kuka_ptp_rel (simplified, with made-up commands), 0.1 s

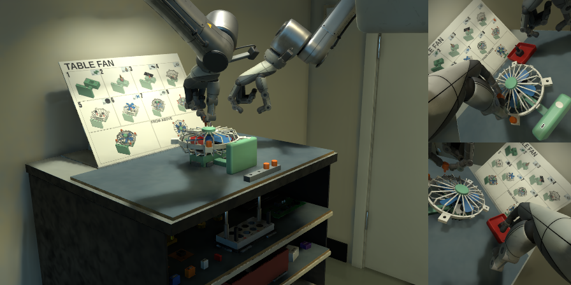R joints 80 57 -122 99 9 -13 93, 648 -195 113, 0 1 -100, 79 61 1, 22, tips 15 24 122, 17 78 123, 7 47 80, -11 44 71. L joints 87 34 -119 112 26 -57 119, 591 11 128, -1 1 -100, -98 21 1, 2, tips 18 -37 122, 19 -64 123, 7 -47 72, -11 -45 64. Torso joints 836. Camera -245 675 346, 75 -62 -25, -64 -77 -2

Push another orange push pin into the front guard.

R: PTP_REL {A1 -0.19, A2 0.06, A3 0.27, A4 0.11, A5 0.48, A6 -0.16, A7 -0.63}
R: GRIP(22.6)
L: PTP_REL {A1 0.18, A2 0.72, A3 -1.07, A4 -4.58, A5 -1.06, A6 8.42, A7 -4.79}
L: GRIP(0.0)
